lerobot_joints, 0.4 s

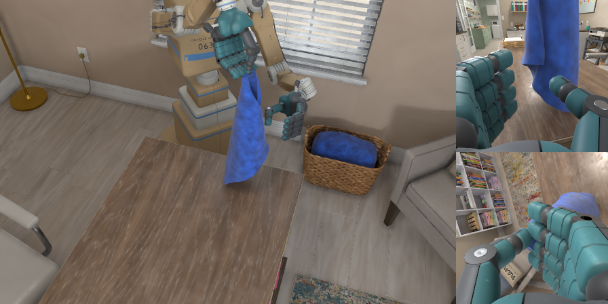R joints 117 27 30 18 -107 165, 756 -197 1329, 58 3 -82, -75 -38 -54, 0, tips 0 -12 179, 43 5 183, 14 5 183, -14 5 183, -43 5 183. L joints 40 8 86 77 -51 37, 727 -20 982, 54 -84 3, -84 -54 0, 51, tips 0 40 180, 43 -37 184, 14 -37 184, -14 -37 184, -43 -37 184. Torso joints 367. Camera 1728 -751 2145, -61 31 -73, 45 89 0
{"right_j1.pos": 117.2, "right_j2.pos": 26.7, "right_j3.pos": 29.9, "right_j4.pos": 17.9, "right_j5.pos": -107.2, "right_j6.pos": 164.6, "right_grip.pos": 0, "right_thumb_x.pos": 0.0, "right_thumb_y.pos": -11.7, "right_thumb_z.pos": 178.8, "right_index_x.pos": 42.7, "right_index_y.pos": 4.9, "right_index_z.pos": 183.2, "right_middle_x.pos": 14.2, "right_middle_y.pos": 4.9, "right_middle_z.pos": 183.2, "right_ring_x.pos": -14.2, "right_ring_y.pos": 4.9, "right_ring_z.pos": 183.3, "right_little_x.pos": -42.7, "right_little_y.pos": 4.8, "right_little_z.pos": 183.2, "left_j1.pos": 40.4, "left_j2.pos": 8.4, "left_j3.pos": 85.8, "left_j4.pos": 77.2, "left_j5.pos": -51.1, "left_j6.pos": 37.2, "left_grip.pos": 33, "left_thumb_x.pos": 0.0, "left_thumb_y.pos": 40.2, "left_thumb_z.pos": 180.3, "left_index_x.pos": 42.7, "left_index_y.pos": -36.9, "left_index_z.pos": 183.6, "left_middle_x.pos": 14.2, "left_middle_y.pos": -36.9, "left_middle_z.pos": 183.6, "left_ring_x.pos": -14.2, "left_ring_y.pos": -36.9, "left_ring_z.pos": 183.6, "left_little_x.pos": -42.7, "left_little_y.pos": -36.9, "left_little_z.pos": 183.6, "t1.pos": 367.1}

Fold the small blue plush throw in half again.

{"right_j1.pos": 117.2, "right_j2.pos": 26.7, "right_j3.pos": 29.8, "right_j4.pos": 17.9, "right_j5.pos": -107.2, "right_j6.pos": 164.6, "right_grip.pos": 0, "right_thumb_x.pos": 0.0, "right_thumb_y.pos": 10.0, "right_thumb_z.pos": 168.1, "right_index_x.pos": 42.7, "right_index_y.pos": -4.6, "right_index_z.pos": 178.9, "right_middle_x.pos": 14.2, "right_middle_y.pos": -4.8, "right_middle_z.pos": 179.1, "right_ring_x.pos": -14.2, "right_ring_y.pos": -4.8, "right_ring_z.pos": 179.1, "right_little_x.pos": -42.7, "right_little_y.pos": -4.6, "right_little_z.pos": 178.9, "left_j1.pos": 40.4, "left_j2.pos": 8.4, "left_j3.pos": 85.8, "left_j4.pos": 77.2, "left_j5.pos": -51.1, "left_j6.pos": 37.2, "left_grip.pos": 33, "left_thumb_x.pos": 0.0, "left_thumb_y.pos": 40.3, "left_thumb_z.pos": 180.9, "left_index_x.pos": 42.7, "left_index_y.pos": -37.1, "left_index_z.pos": 183.6, "left_middle_x.pos": 14.2, "left_middle_y.pos": -36.4, "left_middle_z.pos": 183.3, "left_ring_x.pos": -14.2, "left_ring_y.pos": -37.1, "left_ring_z.pos": 183.6, "left_little_x.pos": -42.7, "left_little_y.pos": -37.1, "left_little_z.pos": 183.6, "t1.pos": 367.2}
